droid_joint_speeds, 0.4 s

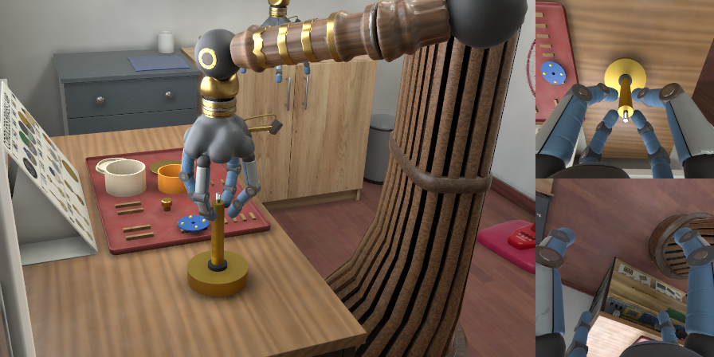R joints 105 105 -123 142 72 -58 -53, 297 -499 160, 0 0 -100, 0 100 0, 195, tips 0 -110 179, 109 0 179, 0 109 179, -109 0 179. L joints 88 89 -107 117 81 -75 4, 505 519 166, 0 0 -100, -89 45 0, 38, tips 0 29 179, 29 0 179, 1 -28 179, -29 0 178. Torso joints 422. Base. Camera 520 1506 681, -10 -90 -42, -100 9 4

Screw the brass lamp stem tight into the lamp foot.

[0.00, 0.00, 0.00, 0.00, 0.00, 0.00, 0.00, 0.00, 0.000, 0.000, 0.000, 0.000, 0.000, 0.000, 0.000, 0.000, 0.000, 0.000, 0.000, 0.000, 0.02, -0.08, 0.06, 0.00, -0.05, -0.09, 1.78, 0.81, 0.000, 0.000, 0.000, 0.000, 0.000, 0.000, 0.000, 0.000, 0.000, 0.000, 0.000, 0.000, 0.000, 0.000, 0.000, 0.000]
